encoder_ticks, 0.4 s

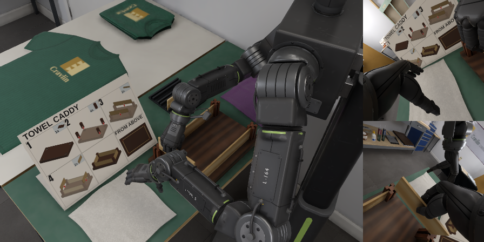R joints 28 1 -65 82 42 -62 -26, 353 163 151, -3 -2 -100, 5 100 -3, 3, tips 13 30 104, 18 47 105, 3 44 105, -10 42 102, -24 42 92. L joints -23 42 -6 117 18 -50 29, 379 310 151, 0 0 -100, -100 0 0, 81, tips 13 11 103, 17 -88 105, 4 -90 105, -11 -90 102, -23 -88 86. Torso joints 944. Base. Camera 7 800 1106, 31 -60 -74, -89 -46 0
2362,2058,1310,2984,2523,1345,1748,3,13,30,104,18,47,105,3,44,105,-10,42,102,-24,42,92,1787,2523,1978,3375,2252,1474,2373,81,13,11,103,17,-88,105,4,-90,105,-11,-90,102,-23,-88,86,944,0,0,2048

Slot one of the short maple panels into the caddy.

2361,2056,1312,2965,2536,1355,1735,0,13,35,103,18,45,104,4,41,104,-10,42,102,-23,42,92,1787,2523,1978,3375,2252,1474,2373,81,13,10,104,18,-89,104,4,-90,105,-11,-90,102,-23,-88,86,944,0,0,2048
